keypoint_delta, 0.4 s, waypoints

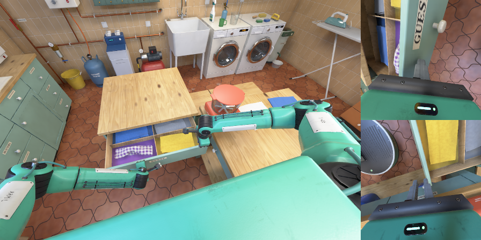R 114 713 392, -1 100 9, -15 -9 98, 16. L -228 857 308, -17 80 57, 22 60 -77, 0. Base. Camera 1598, 0 78 62, 100 0 0

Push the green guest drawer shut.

R500500500500501501500501501 L485502550500495507500494506 B500500500
